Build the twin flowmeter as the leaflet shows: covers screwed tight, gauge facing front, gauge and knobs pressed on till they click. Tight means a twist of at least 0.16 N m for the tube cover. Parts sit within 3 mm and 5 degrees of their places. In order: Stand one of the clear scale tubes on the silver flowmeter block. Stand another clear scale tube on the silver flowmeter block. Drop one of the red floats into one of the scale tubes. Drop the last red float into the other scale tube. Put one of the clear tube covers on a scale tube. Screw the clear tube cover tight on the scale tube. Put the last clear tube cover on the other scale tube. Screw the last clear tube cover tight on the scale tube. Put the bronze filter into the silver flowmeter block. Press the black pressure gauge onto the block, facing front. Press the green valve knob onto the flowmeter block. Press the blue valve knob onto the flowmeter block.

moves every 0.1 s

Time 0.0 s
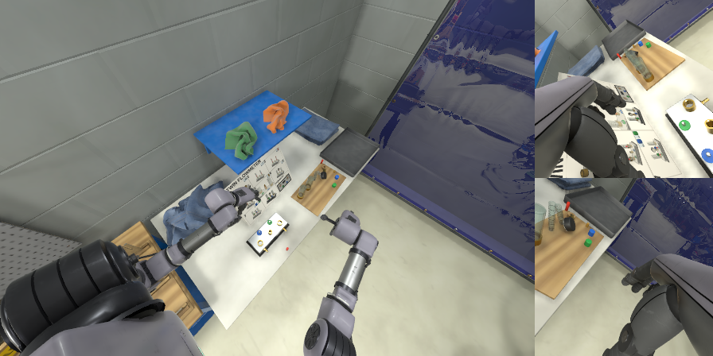C558 R584699312500600500570500571096t515488623i526605624m505606625r484606622l460602603e536637219 L480688330500600500430500429096t515512623i526395624m505394625r484394622l460398603e408648254 E544558

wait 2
Rr501490501l500498501
Rr504458494l505476507
Rr505437467l511447495
Rr504448447l512439467
Rr501477457l507461453
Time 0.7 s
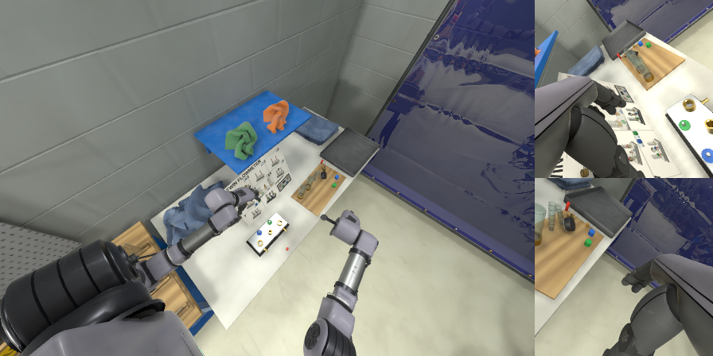C558 R584699312500600500570500571096t515488623i526605624m505606625r489543591l471549598e536637219 L480688330500600500430500429096t515512623i526395624m505394625r484394622l460398603e408648254 E544558

Rr500496479l502489465
Rr500499493l499502485
Rr500500495l500501494
Rt500503501i500497501m500496500r500501496 L502494502502500499500
Rt500507501i499493501m500493500 L506485505505501497500
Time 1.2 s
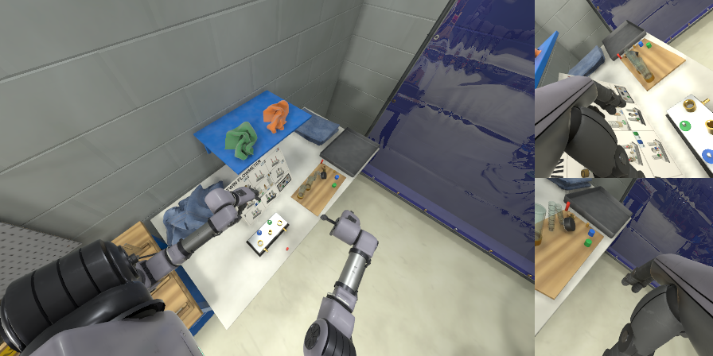C558 R584699312500600500570500571096t515488623i526605625m505605625r489540567l473538560e536637219 L481687330501600501430501429096t515512623i526395624m505394625r484394622l460398603e408648254 E544558

Rt500510501i499490501m500490500 L509473507509501494500
Rt500511501i499490500m500489500 L511463508512501492500
Rt500510500i499490500m500489500 L512460508513502491500
Rt500511500i499490500m500489500 L512459507513502491500
Rt500511500i499489500m500489500 L511458505513502491500
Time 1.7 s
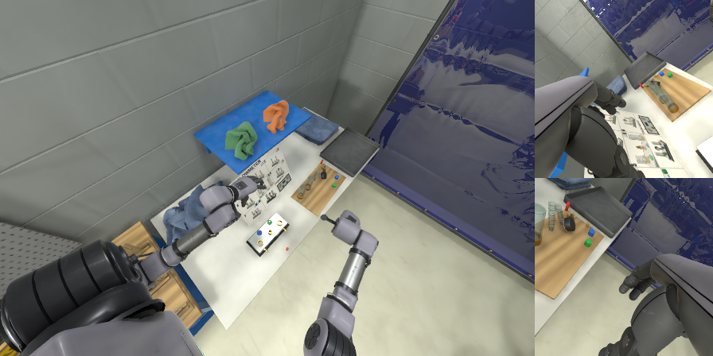C558 R584699312500600500570500571069t515504625i524588626m505589625r489540566l473537560e536637219 L487668335515596522430526433096t515512623i526395624m505394625r484394622l460398603e406647254 E544558

Rt500511500i499490500m500489500 L510456502513502491500
Rt500511500i499490500m500489500 L508461500511502492500
Rt500510500i500495500m500495500 L507469499509502493500
Rt500503500i500495500m500495500 L504481499505502496500
Rt500503500i500496500m500496500 L502493499502501498500
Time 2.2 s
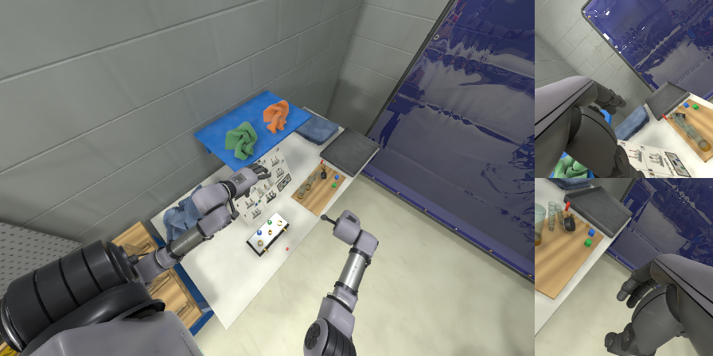C558 R584699312500600500570500571042t515519625i523576626m505576625r489540566l473537560e536637219 L492649336528588538432546443096t515512623i526395624m505394625r484394622l460398603e404646254 E544558

Rt500502499i500497499m500498499
Rt501515497i499492498m500493498r500500498l500501498
Rt500502500i500499500m500499500r500500499l500501500
R501500500t500506499i500496500m500496500r500500499l500500499
R505502497500502499500t499494501i500503501m500503501r500500501l500500501
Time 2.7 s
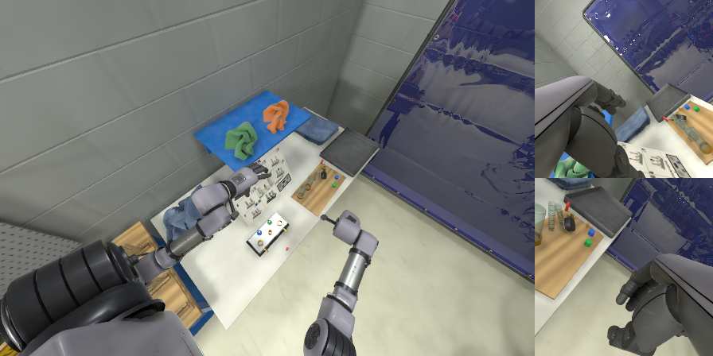C558 R584699312500600500570500571030t515526624i523570625m505570625r489540565l473538559e537637219 L492649336529588538433547443096t515512623i526395624m505394625r484394622l460398603e404646254 E544558

R511504494500504497500
R518506490501506495500l500500501
R527507485501508493500
R534508481502509492500
R540508477503511490500
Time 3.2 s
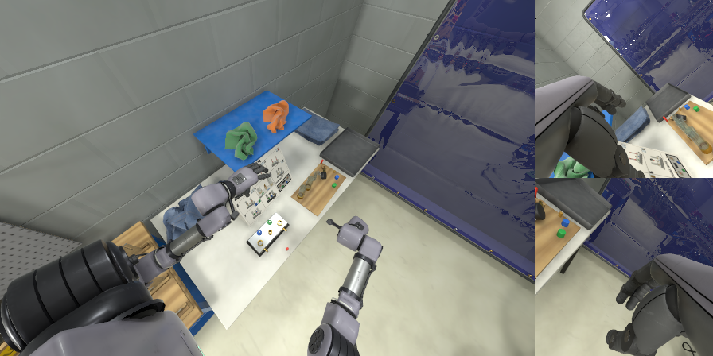C558 R596702305510599501578491562036t515522624i523572625m505573625r489540566l473538560e539639215 L492649336529588538433547443096t515512623i526395624m505394625r484394622l460398603e404646254 E544558

R545508472503512487500
R549506468504512485500
R553504464506511484500
R555500461507509482500
R556496460508507481500
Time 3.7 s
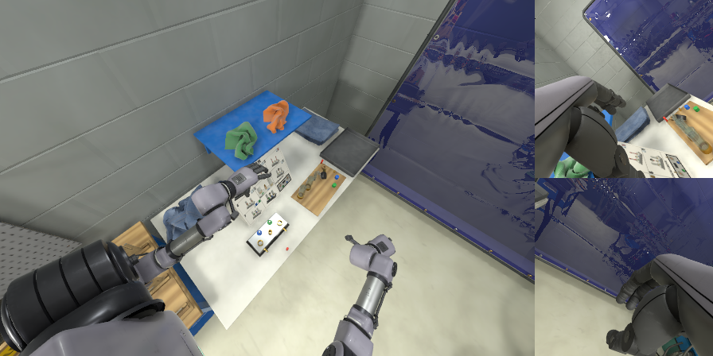C558 R625705287538592506583463543036t515522624i523572625m505573625r489540566l473538560e546642206 L492649336529588538433547443096t515512623i526395624m505394625r484394622l460398603e403646254 E544558

R553494459508504482500
R552491457508500482500
R548489456508497484500
R544488456507494486500
R539488457506491489500
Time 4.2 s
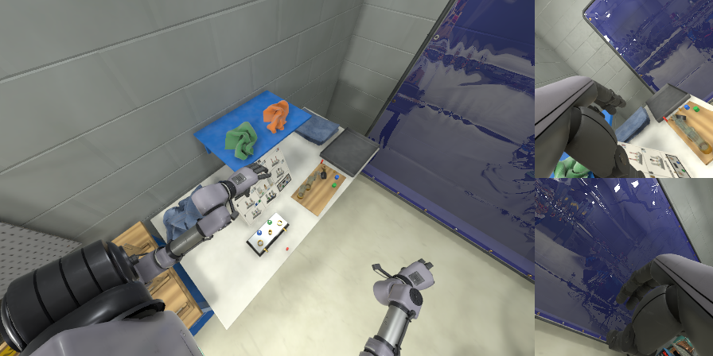C558 R653699265563575520566435536036t515522624i523572625m505573625r489540566l473538560e554644192 L492649336529588538433547443096t515512623i526395624m505394625r484394622l460398603e403646254 E544558

R535490456503489492500
R530493455500488496500
R525496454498488501500e514497469
R523498450495490505500
R522500445492492508500
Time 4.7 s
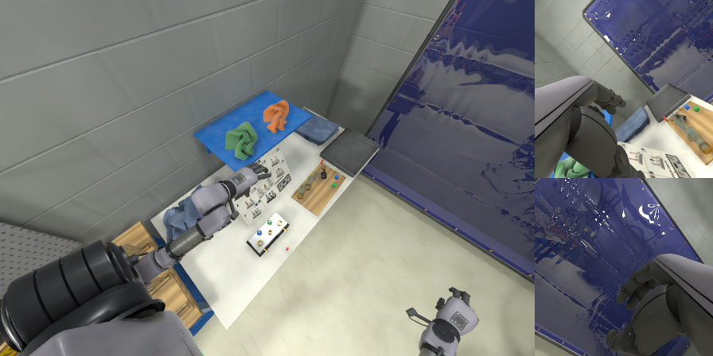C558 R669696239559573533554433551036t515522624i523572625m505573625r489540566l473538560e563643174 L492649336529588538433547443096t515512623i526395624m505394625r484394622l460398603e403646254 E544558

R520500443490496510500
R519500439488500512500
R520498435487504512500
R521494432486508511500
R521490432486512509500
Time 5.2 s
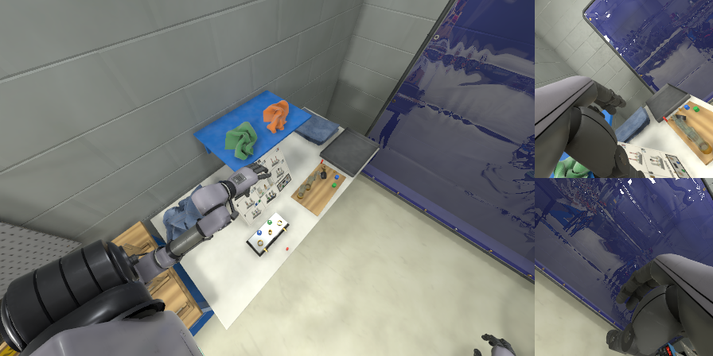C558 R679695204542590514567459562036t515522624i523572625m505573625r489540566l473538560e570638158 L492649336529588538433547443096t515512623i526395624m505394625r484394622l460398603e403646254 E544558

R520486432486515508500
R518481435486517505500
R517476439487518502500
R516473442488519500500
R516471447490518498500
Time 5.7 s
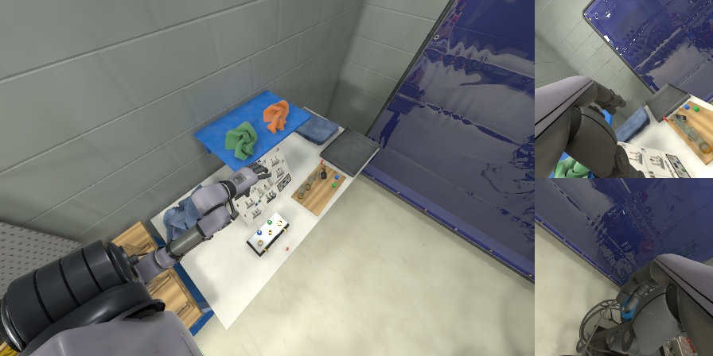C558 R688684167533592479587479544036t515522624i523572625m505573625r489540566l473538560e575630145 L492649336529588538433547443096t515512623i526395624m505394625r484394622l460398603e403646254 E544558

R513471455491516496500
R510472460492515494500
R509474467494513494500
R507477475495510495500
R506480480496509495500
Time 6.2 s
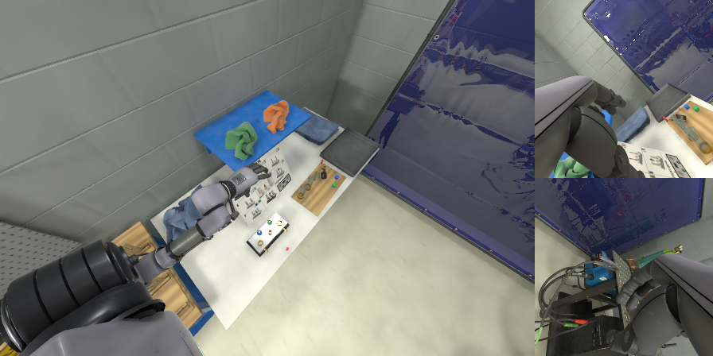C558 R694668146533585459594475523036t515522624i523572625m505573625r489540566l473538560e577625139 L492649336529588538433547443096t515512623i526395624m505394625r484394622l460398603e404646254 E544558

R503486486497506496500
R502491491498504497500
hold
hold
hold
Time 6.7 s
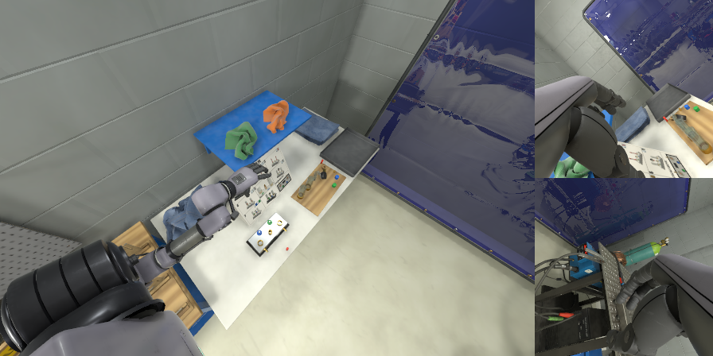C558 R695664141534583455594471517036t515522624i523572625m505573625r489540566l473538560e578623137 L492649336529588538433547443096t515512623i526395624m505394625r484394622l460398603e404646254 E544558

R500500500
hold
B499498503
B498496509
B497493515
B496489520
B495486525
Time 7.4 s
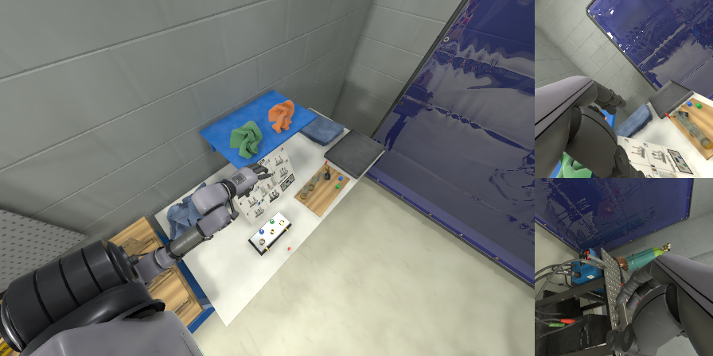C558 R695664141534583455594471518036t515522624i523572625m505573625r489540566l473538560e578623137 L492649336529588538433547443096t515512623i526395624m505394625r484394622l460398603e404646254 E544558

B494484531
B493481537
B492478542
B491475547
B490473551
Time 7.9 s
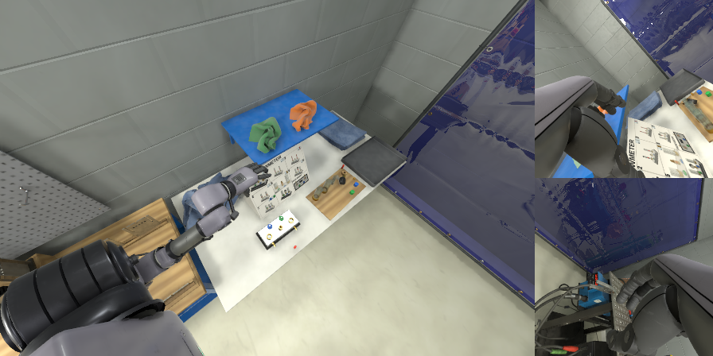C558 R695664141534583455594471517036t515522624i523572625m505573625r489540566l473538560e578623138 L492649336529588538433547443096t515512623i526395624m505394625r484394622l460398603e403646254 E544558

B489471557
B489469560
B489466564
B488464567
L500500500 B487463571
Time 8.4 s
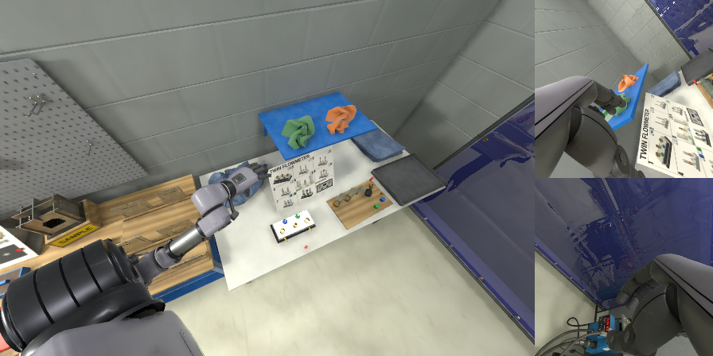C558 R695664141534583455594471517036t515522624i523572625m505573625r489540566l473538560e578623138 L492649336529588538433547443096t515512623i526395624m505394625r484394622l460398603e403646254 E544558

B487462574
B487460576
B487459577
B486457581
B485455584
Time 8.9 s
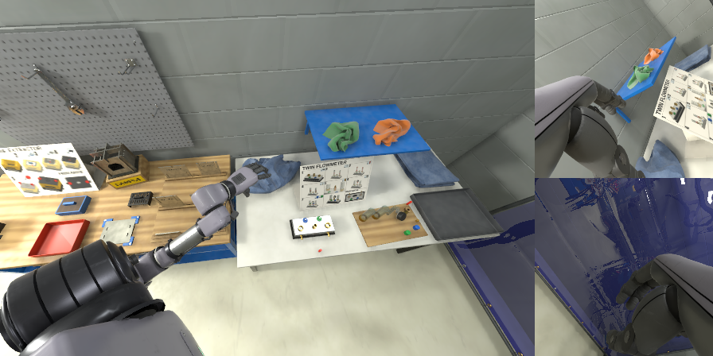C558 R695664141533583454594471517036t515522624i523572625m505573625r489540566l473538560e578623138 L492649336529588538433547443096t515512623i526395624m505394625r484394622l460398603e403645254 E544558

B485455584
B486456584
B486455586
B485455586
B486456583
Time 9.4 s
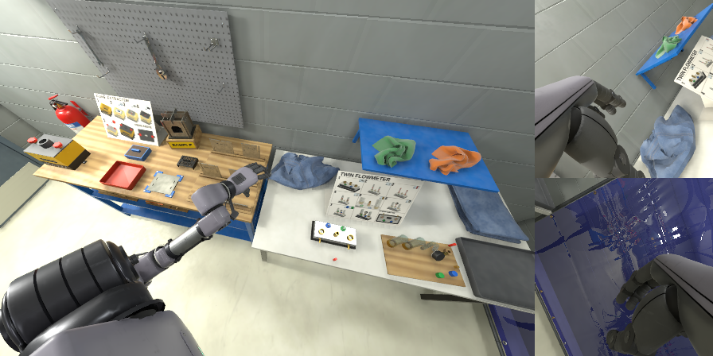C558 R695664141533582454594471517036t515522624i523572625m505573625r489540566l473538560e578623138 L492649336529588538433547443096t515512623i526395624m505394625r484394622l460398603e403645254 E544558

B486456583
B486457581
B486458579
B486459579
B487461576
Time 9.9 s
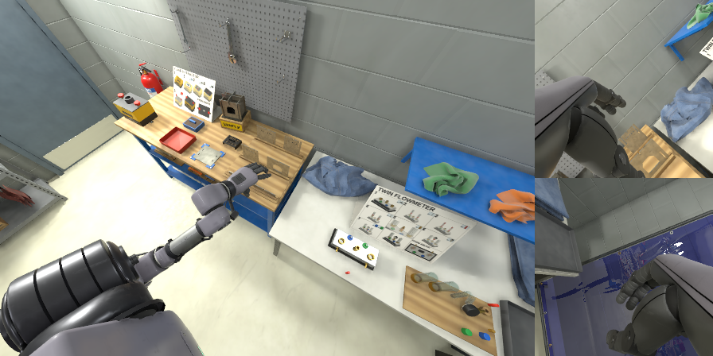C558 R695664141533582454594471517036t515522624i523572625m505573625r489540566l473538560e578623138 L492649336529588538433547443096t515512623i526395624m505394625r484394622l460398603e403645254 E544558

B487461574
B487462571
B488465566
B489467563
B489469561
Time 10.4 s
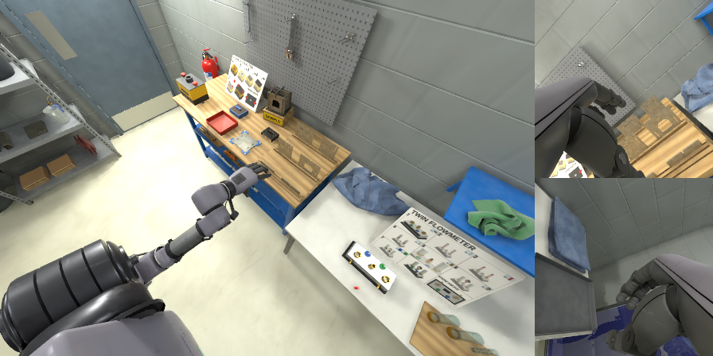C558 R695664141533583454594471517036t515522624i523572625m505573625r489540566l473538560e578623138 L492649336529588538433547443096t515512623i526395624m505394625r484394622l460398603e403645254 E544558

B490471557
B490473550
B491476545
B492479540
B493482535
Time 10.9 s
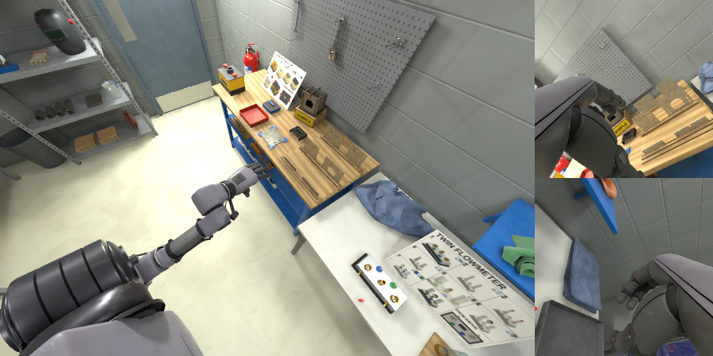C558 R695664141533582454594471517036t515522624i523572625m505573625r489540566l473538560e578623138 L492649336529588538433547443096t515512623i526395624m505394625r484394622l460398603e403646254 E544558

B494485530
B495487525
B496490520
B498493514
B499496508
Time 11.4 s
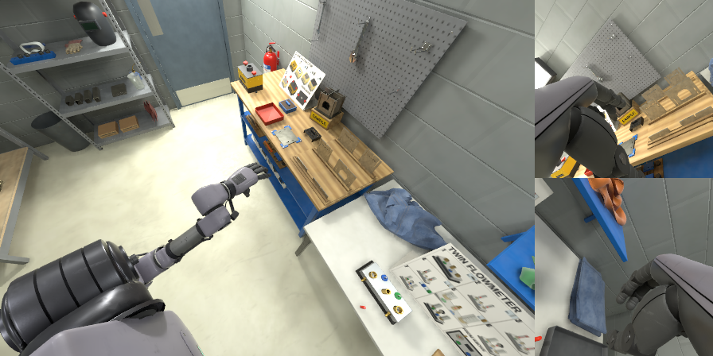C558 R695664141534583455594471517036t515522624i523572625m505573625r489540566l473538560e578623138 L492649336529588538433547443096t515512623i526395624m505394625r484394622l460398603e403646254 E544558

hold
hold
hold
hold
hold
R500502500 L500502500
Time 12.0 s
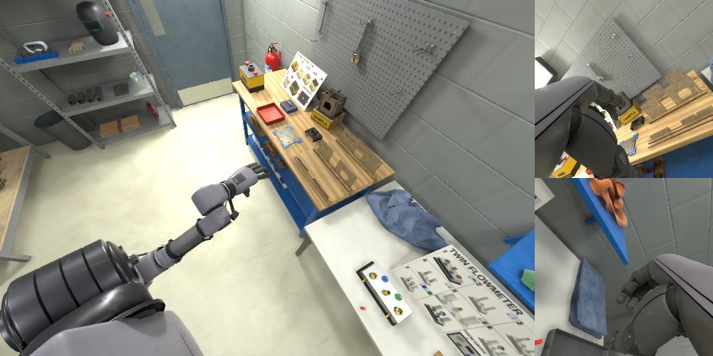C558 R695664141534583455594471518036t515522624i523572625m505573625r489540566l473538560e578623137 L492649336529588538433547443096t515512623i526395624m505394625r484394622l460398603e403646254 E544558

R500506500e500506500 L500506500e500506500
R500511500e500512499 L500511500e500512501
R500516500e500517499 L500516500e499518501
R500521500e500520501 L500520500e500520500
R500525500e500522503 L500525500e501521497
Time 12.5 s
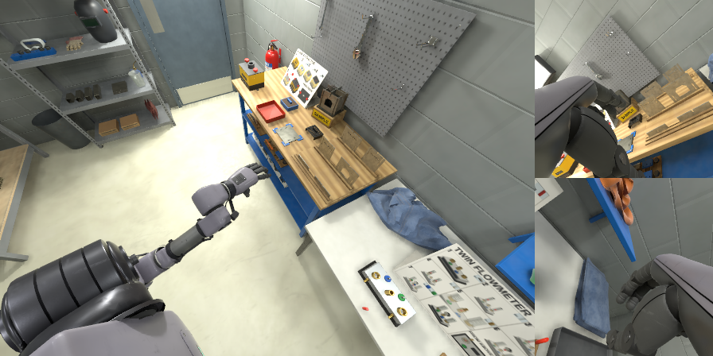C558 R695665141534583455594471518036t515522624i523572625m505573625r489540566l473538560e578624138 L492649336529588538433547443096t515512623i526395624m505394625r484394622l460398603e403646254 E544558

R500524500e500521502 L500524500e501520497
R500521500e500520501 L500522500e500520499
R500520500e500520500 L500520500e500520500
R500521500e500520500 L500520500e500520500
R500519500e500519500 L500519500e500519500
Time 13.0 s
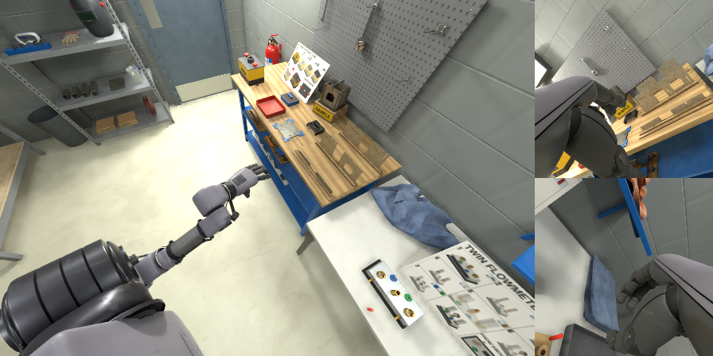C558 R695666141534583455594471518036t515522624i523572625m505573625r489540566l473538560e578624138 L492651336529588538433547443096t515512623i526395624m505394625r484394622l460398603e404646253 E544558

R500520500e500520500 L500520500e500520500
R500519500e500520499 L500519500e500520501
R500520500e500520500 L500520500e500520500
R500518500e500519500 L500519500e500519500
R500519500e500520500 L500520500e500520500
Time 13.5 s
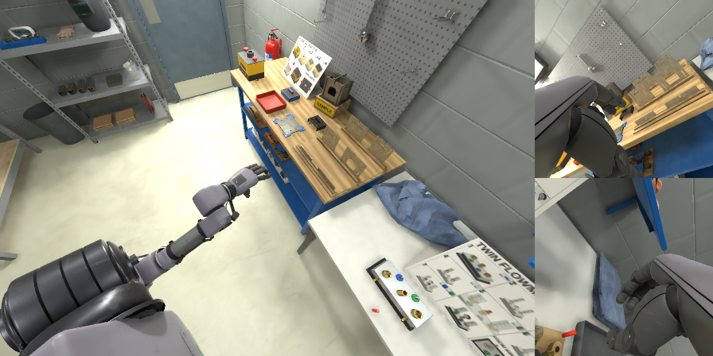C558 R695666141534583455594471518036t515522624i523572625m505573625r489540566l473538560e578624138 L492651336529588538433547443096t515512623i526395624m505394625r484394622l460398603e404646253 E544558

R500520500e500520500 L500519500e500520500
R500521500e500521500 L500520500e500520500
R500519500e500519499 L500519500e499520501
R500520500e500520500 L500521500e500520500
R500520500e500520500 L500520500e500520500
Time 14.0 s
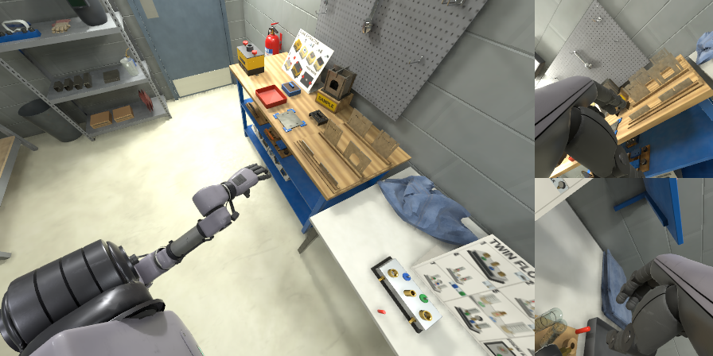C558 R695666141534583455594471518036t515522624i523572625m505573625r489540566l473538560e578624138 L492651336529588538433547443096t515512623i526395624m505394625r484394622l460398603e404646253 E544558

R500520500e500520500 L500520500e500520500
R500519500e500520499 L500519500e500520501
R500516500e500519498 L500516500e499520503
R500511500e501515497 L500511500e499516504
R500505500 L500505500
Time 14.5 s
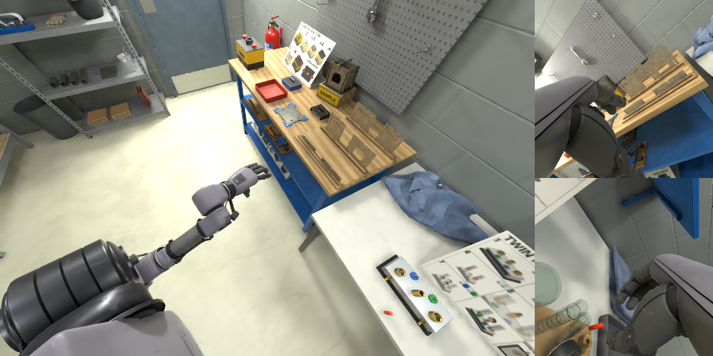C558 R695664141534583455594471517036t515522624i523572625m505573625r489540566l473538560e578624138 L492649336529588538433547443096t515512623i526395624m505394625r484394622l460398603e403646254 E544558

hold
hold
hold
hold
hold
E492500
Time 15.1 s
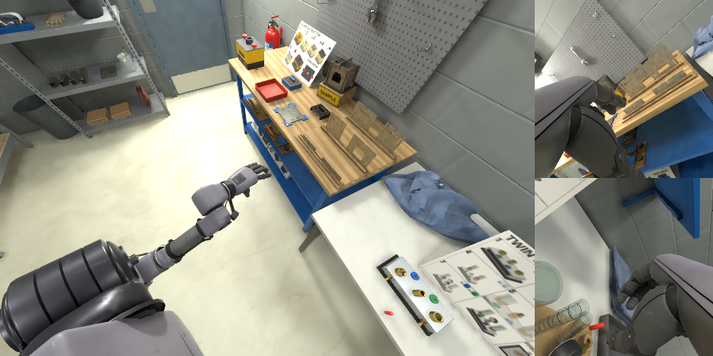C558 R695664141534583455594471518036t515522624i523572625m505573625r489540566l473538560e578623137 L492649336529588538433547443096t515512623i526395624m505394625r484394622l460398603e403646254 E544558

E473501
E444503
E412505
E384506
E363507
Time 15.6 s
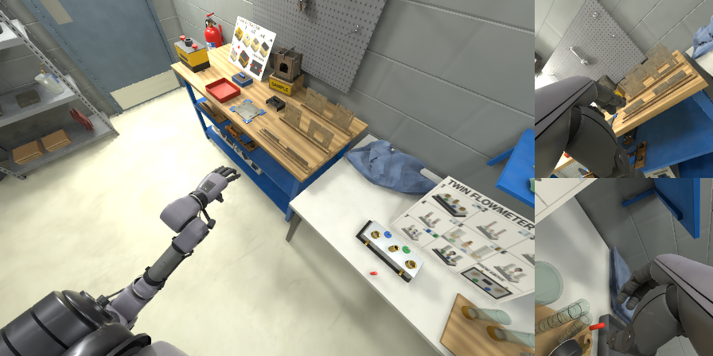C559 R714664210547583468583471547036t515522624i523572625m505573625r489540566l473538560e604623168 L458649327515588546455547424096t515512623i526395624m505394625r484394622l460398603e401645221 E525559

E349508
E343508
E348508
E362507
E385506
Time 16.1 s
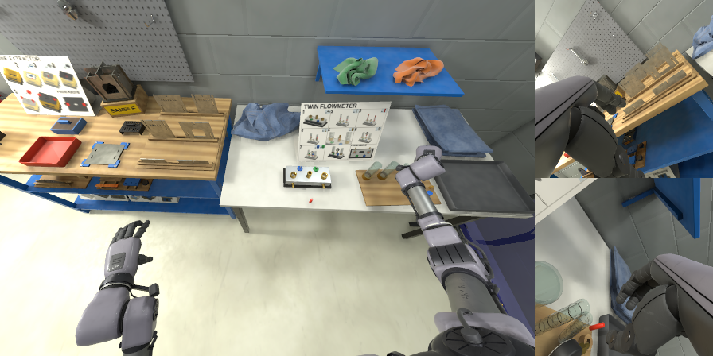C561 R662663372555583512523471593036t515522624i523572625m505573625r489540566l473538560e618622263 L402648266477588542524547415096t515512623i526395624m505394625r484394622l460398603e440645152 E478561

E415504
E450503
hold
hold
hold
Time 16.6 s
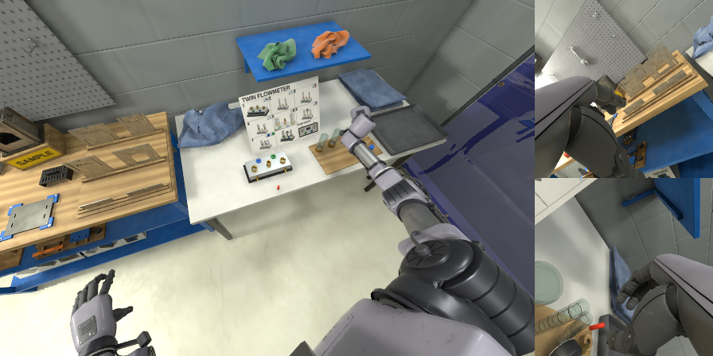C562 R614663413549583528494471596036t515522624i523572625m505573625r489540566l473538560e603622296 L396648235465588534548547426096t515512623i526395624m505394625r484394622l460398603e466644137 E461562

hold
hold
hold
R497510502499498499500m500499500
R496520503498497499500
R496524501
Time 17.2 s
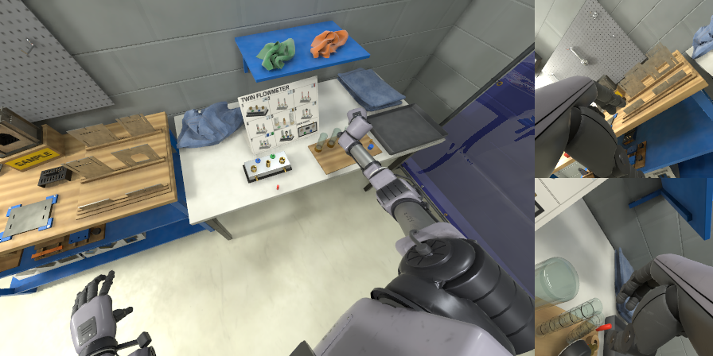C562 R612668414549583528491473596036t515521624i523572625m505572625r489540566l473538560e600624297 L396648235465588533549547426096t515512623i526395624m505394625r484394622l460398603e467644137 E461562

R499524500499499500500t500501500i500498500m500499500
R500523500t500504500i499495500m500496500
R500520501i499495500m500496500
R500512500t500504500i499494500m500496500
R500504500t500503500i499494500m500496500
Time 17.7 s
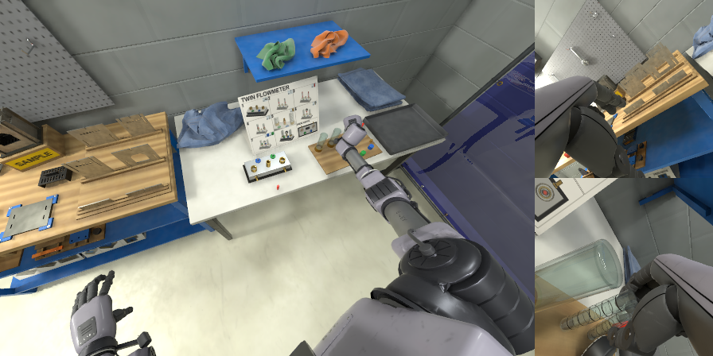C562 R612678414549583528491474596026t515526624i522566626m505567625r489540566l473538560e593626299 L396648235465588533549547426096t515512623i526395624m505394625r484394622l460398603e467644137 E461562

Rt500503500i499494500m500496500
Rt500503500i499494499m500496500
Rt500504500i499494499m500496500
R500499500t500504500i499495500m500496500
R500496501t500504500i500498500m500495500
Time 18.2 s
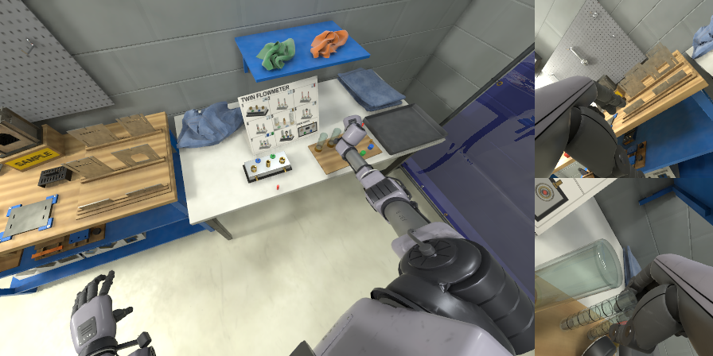C562 R612678415549583528491474596015t515529624i521558626m505561625r489540566l473538560e593626299 L396648235465588533549547426096t515512623i526395624m505394625r484394622l460398603e466644137 E461562

R500492502t500499500i500501500m500495500
R501490504m500495500
R501490505t501505499i500496499m500499499
R501491506t501514497i499493498m500498498r500500498l500500498
R501492507t501513497r500500497
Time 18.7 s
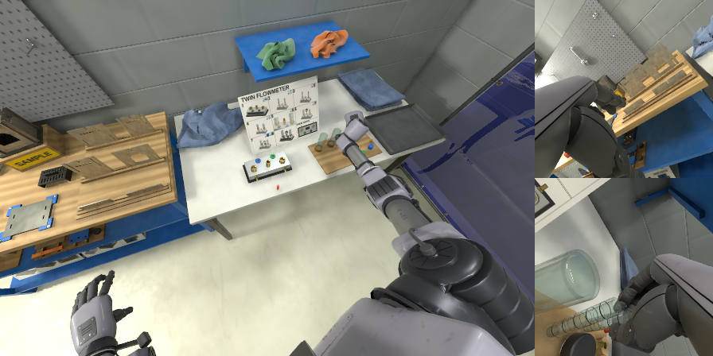C562 R612673417549583527491474596013t515531624i521558625m505559625r489540565l473538559e593624300 L396648235465588533549547426096t515512623i526395624m505394625r484394622l460398603e466644137 E461562

R502490507t501512497i499493498m500496498l500500497
R502487505t501512497m500495498r500500497
R501483503i499492498r500500497l500500498
R500482502t501513496i499492497l500500498
R500488502r500500497l500500498
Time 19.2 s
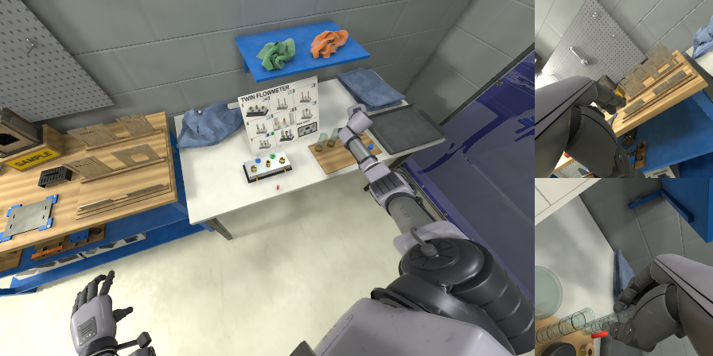C562 R613665419549583528491474596012t514531624i521558626m505559625r489540561l473538555e595622302 L396648235465588533549547426096t515512623i526395624m505394625r484394622l460398603e466644137 E461562

Rt502513496l500500498
R500500500i499491497m500494497r500501497l500501498
Rt502514496l500501498
R500498500r500501498l500501498
R500486500r500501499l500501498
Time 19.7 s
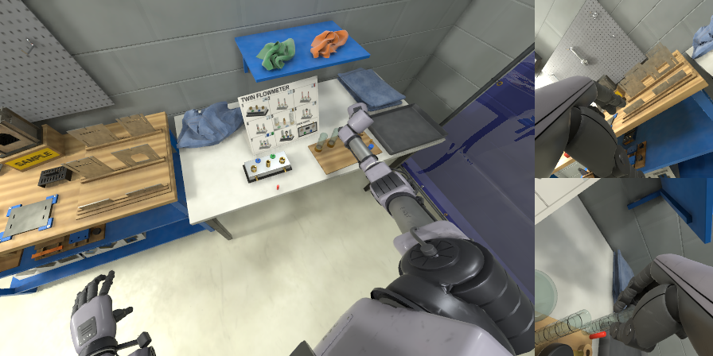C562 R613664419549583528491474596012t515531624i521558626m505559625r488541557l473539552e595621302 L396648235465588533549547426096t515512623i526395624m505394625r484394622l460398603e466644137 E461562

R498473499499499502500t502515496r500501499
R491461495497499503500t502515495i499490496r500501499l500501499
R482456491496499503500t502516495m500494497r500501499
R472460486496498504500
R465468483496498504500
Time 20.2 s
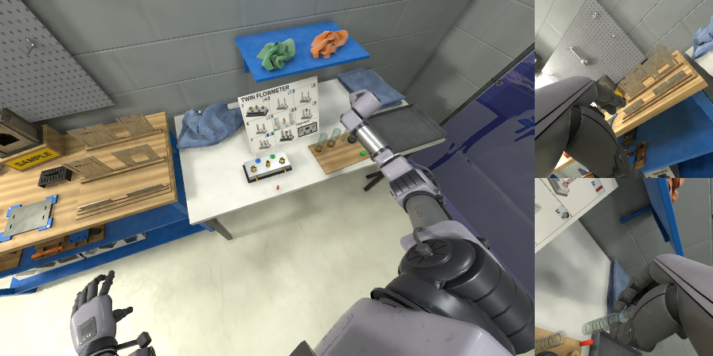C562 R603643414543587525489478597012t515532624i521558625m505558624r488543556l472540551e606615301 L396648235465588533549547426096t515512623i526395624m505394625r484394622l460398603e466644137 E461562

R459476480496499504500
R455483479496499504500
R453489478495499504500
R452493477495499504500
R451496477496499504500
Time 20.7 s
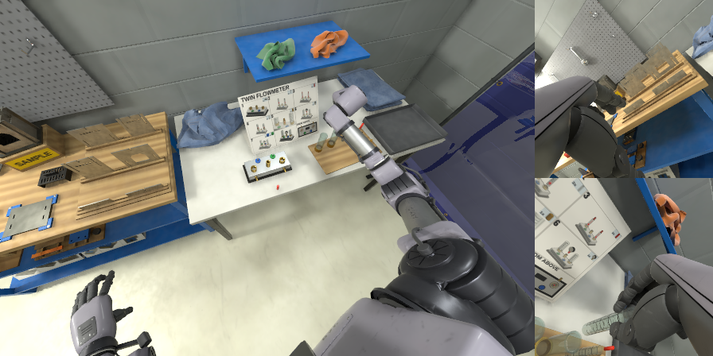C562 R578636402537591519488484598011t515532624i521558625m505558624r488543556l472540551e602619300 L396648235465588533549547426096t515512623i526395624m505394625r484394622l460398603e467644138 E461562

R451498477496499504500
R451501477496499504500
R451504479496499504500
R452507479496499504500
R454509478496499504500
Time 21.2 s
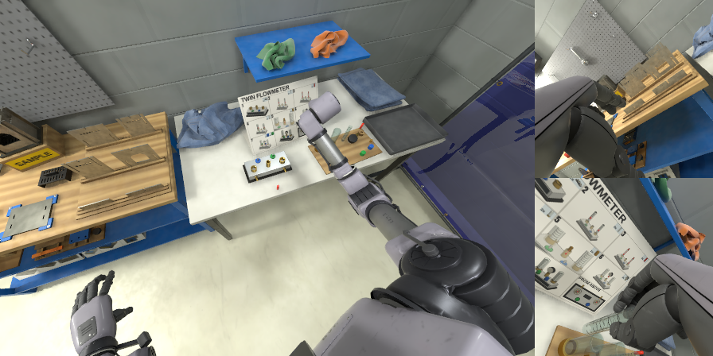C562 R552638390529595514487490599011t515532624i521558625m505558624r488543556l472540551e580631298 L396648235465588533549547426096t515512623i526395624m505394625r484394622l460398603e467644138 E461562

R454512477496499504500
R454514477496498503500
R456516477496498503500
R457517477496499504500
R461523479496499504500
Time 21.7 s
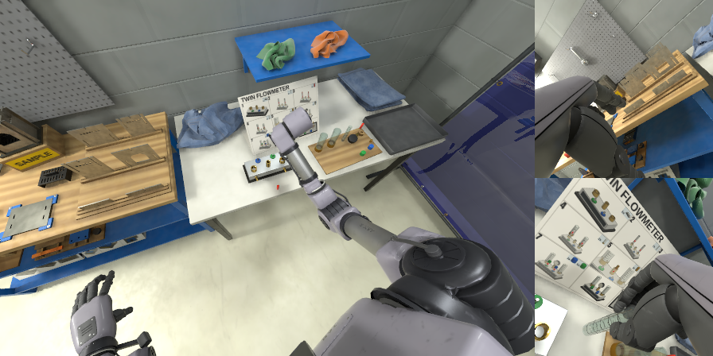C562 R527647377522597508485496599011t515532624i521558625m505558624r488543556l472540551e557639289 L396648235465588533549547426096t515512623i526395624m505394625r484394622l460398603e467644138 E461562

R467528483496499503500
R480529489497499502500
R491525496
R498515500500500501500
R500504500500500501500
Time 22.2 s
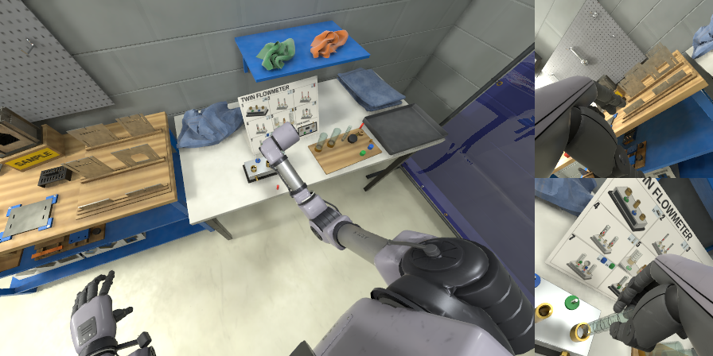C562 R519659373519598505484498599011t515532624i521558625m505558624r488543556l472540551e550643282 L396648235465588533549547426096t515512623i526395624m505394625r484394622l460398603e466644137 E461562

hold
Ri499489496m500495498
hold
R502501500499500503500
R504502500498500505500
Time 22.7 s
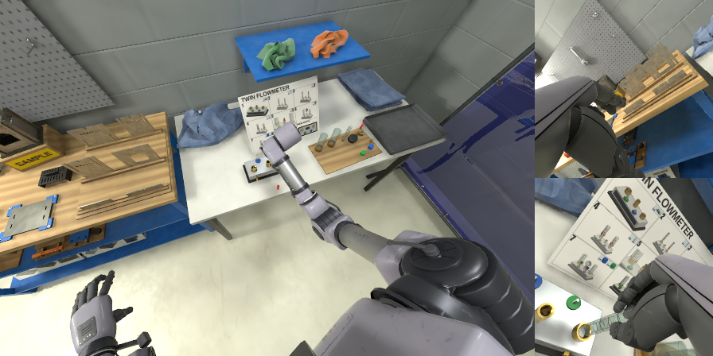C562 R520659373516599503484499599011t514532624i521558625m505558624r488543556l472540551e551643282 L396648235465588533549547426096t515512623i526395624m505394625r484394622l460398603e467644137 E461562

R505503501498500503500
R503503501499500502500
R500505500
R500506500
R501507500
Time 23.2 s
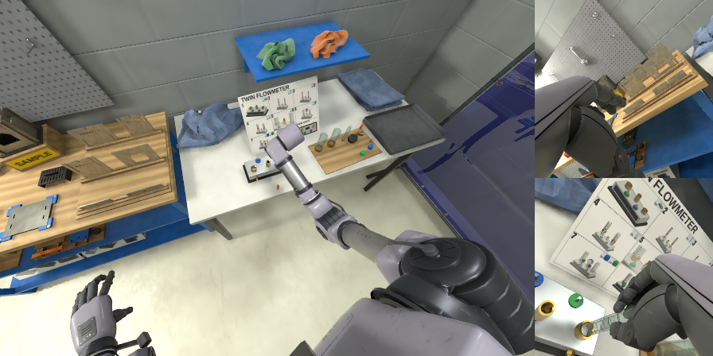C562 R520662373514599502484500599011t514532624i521558625m505558624r488543556l472540551e554643282 L396648235465588533549547426096t515512623i526395624m505394625r484394622l460398603e466644137 E461562

R501506500
hold
R500501500
hold
hold
R500504500
